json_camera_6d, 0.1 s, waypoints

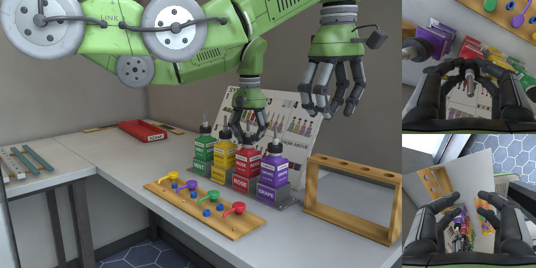R 240 -45 590, 3 96 27, -89 15 -43, 32, tips 18 -24 146, 18 24 146, -18 24 146, -18 -24 147. L 138 13 928, 3 96 27, -89 -10 45, 16, tips 19 16 145, 18 -15 145, -18 -14 145, -18 16 145. Base. Camera 1220, -3 -96 -27
{"right": {"position": [0.240, -0.045, 0.590], "rotation": [0.456, 0.223, -0.861, -0.889, 0.147, -0.433], "gripper": 0.032, "thumb": [0.018, -0.024, 0.146], "index": [0.018, 0.024, 0.146], "middle": [-0.018, 0.024, 0.146], "ring": [-0.018, -0.024, 0.147]}, "left": {"position": [0.138, 0.013, 0.928], "rotation": [-0.459, 0.251, -0.852, -0.888, -0.101, 0.449], "gripper": 0.016, "thumb": [0.019, 0.016, 0.145], "index": [0.018, -0.015, 0.145], "middle": [-0.018, -0.014, 0.145], "ring": [-0.018, 0.016, 0.145]}, "base": [0.000, 0.000, 0.000]}

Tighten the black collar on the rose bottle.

{"right": {"position": [0.240, -0.045, 0.591], "rotation": [0.456, 0.222, -0.862, -0.889, 0.147, -0.433], "gripper": 0.032, "thumb": [0.018, -0.024, 0.146], "index": [0.018, 0.025, 0.146], "middle": [-0.018, 0.023, 0.146], "ring": [-0.018, -0.023, 0.146]}, "left": {"position": [0.138, 0.015, 0.928], "rotation": [-0.683, 0.215, -0.698, -0.730, -0.166, 0.663], "gripper": 0.001, "thumb": [0.019, -0.005, 0.135], "index": [0.018, 0.016, 0.129], "middle": [-0.018, 0.016, 0.128], "ring": [-0.018, -0.015, 0.128]}, "base": [0.000, -0.001, 0.001]}
